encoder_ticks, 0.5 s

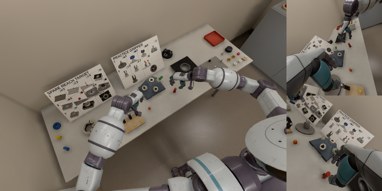R joints 71 41 -58 116 43 -73 33, 674 -54 116, 0 0 -100, 87 50 0, 43, tips 22 26 153, 34 89 155, 9 90 154. L joints 82 77 -61 123 86 -56 -3, 597 296 225, 0 0 -100, -70 72 0, 45, tips 21 -25 153, 33 -90 155, 9 -91 155. Torso joints 479. Base. Camera 208 386 1142, 42 -14 -90, -38 -93 -3
2861,2511,1388,3366,2538,1218,2429,43,22,26,153,34,89,155,9,90,154,2985,2927,1355,3442,3023,1415,2014,45,21,-25,153,33,-90,155,9,-91,155,479,0,0,2048

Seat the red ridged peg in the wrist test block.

2829,2513,1364,3345,2500,1266,2430,34,21,30,154,34,84,154,9,86,154,2985,2927,1355,3443,3023,1415,2014,45,21,-25,153,33,-90,155,9,-90,155,479,0,0,2048
